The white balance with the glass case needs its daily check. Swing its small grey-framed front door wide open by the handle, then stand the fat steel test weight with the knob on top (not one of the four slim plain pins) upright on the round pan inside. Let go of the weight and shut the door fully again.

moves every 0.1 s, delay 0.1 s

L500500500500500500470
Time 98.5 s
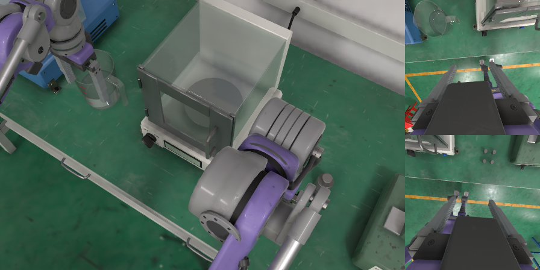C562 R525667307500600500585500447080e471634227 L440680375500600500584500446080e398638284

R505504503502499499500 L504501498501500499500
R512511507505497497500 L510502494503500498500
R519518511507495496500 L517503490504500497500
R526523515510493494500 L522504487505500497500
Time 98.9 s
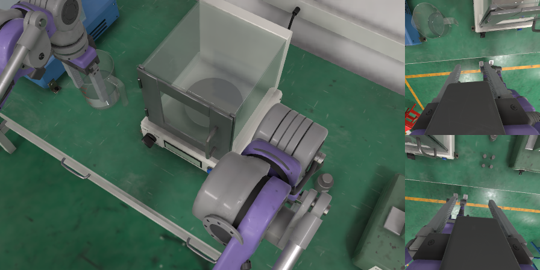C562 R530671310504600507587500450080e470633225 L444681373503600504584500446050e397636281

R531527519513492493500 L526505485507500496500
R533531521514491493500 L530506483508500495500
R535533521515491493500 L533507482509500494500
R535534522515491494500 L535508482509500494500
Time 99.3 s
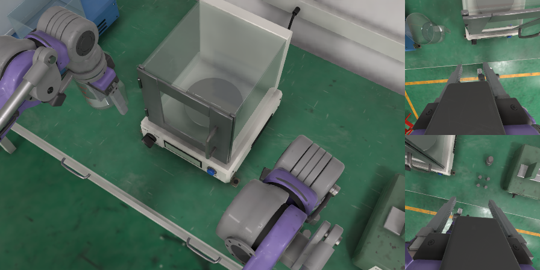C562 R545685319511595528593500462080e470633223 L457684366510598516584500446050e394633271

R534534523515491495500 L535508481509500494500
R534535523516491495500 L535508482509500494500
R533536522516491495500 L535509483508500494500
R532536522515491496500 L535510483508500494500
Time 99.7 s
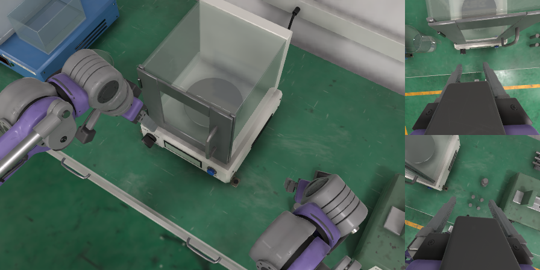C562 R558698328513587549597500474080e474634225 L471687359517595527585501447050e391631265

R530537522514492497500 L535511483509500494500
R529538522514492497500 L535512484509500494500
R526539521513492498500 L535514487508500495500
R525541520512493498500 L534516489507500495500
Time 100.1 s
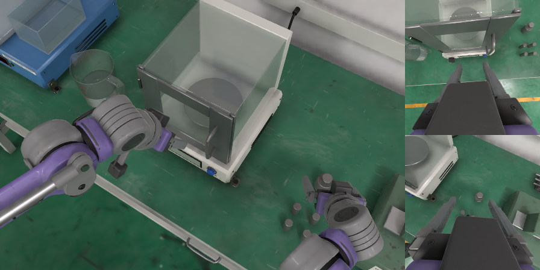C562 R572717338508572569599500488080e489642234 L488693351525588541585501447050e390630262

R521541519510494499500 L530517493506500495500
R516540516508496500500 L525517497505500496500
R510535512505497500500 L518516501504500498500
R505528509503498499500 L512515504
